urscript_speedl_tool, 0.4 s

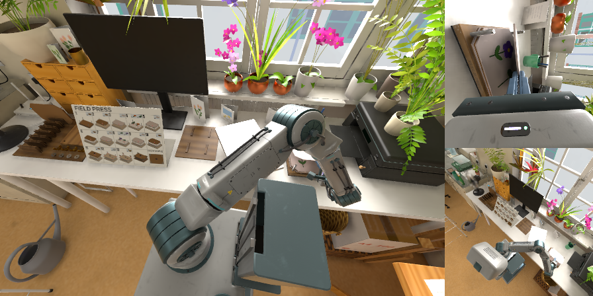R 434 656 429, 9 44 89, 4 -90 44, 2. Base. Head -80 53. Camera 774, 0 80 61, 100 0 0

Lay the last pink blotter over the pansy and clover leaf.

speedl(in_tool([0.002, -0.003, 0.010, 0.00, 0.00, 0.00]), a=5)
rq_move(255)
set_base([0.000, 0.000, -0.002])
set_head([0.00, 0.00])
